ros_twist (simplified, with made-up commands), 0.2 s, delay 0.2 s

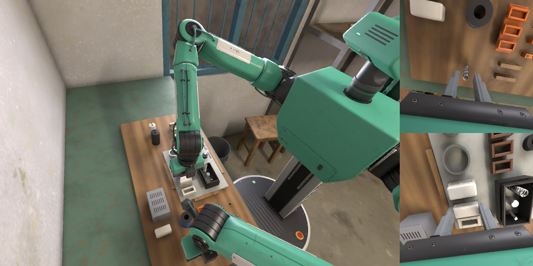R 539 -172 54, 0 0 -100, -99 14 0, 49. L 620 66 65, 0 0 -100, -99 14 0, 28. Base. Camera 764 166 725, -43 -55 -71, -85 52 11

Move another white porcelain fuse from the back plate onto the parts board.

right_twist: {linear: {x: 0.007, y: -0.023, z: 0.108}, angular: {x: 0.00, y: 0.00, z: 0.00}}
right_gripper: {position: 0.041}
left_twist: {linear: {x: -0.081, y: -0.100, z: 0.049}, angular: {x: 0.00, y: 0.00, z: 0.00}}
left_gripper: {position: 0.028}
cmd_vel: {linear: {x: 0.000, y: 0.000}, angular: {z: 0.00}}
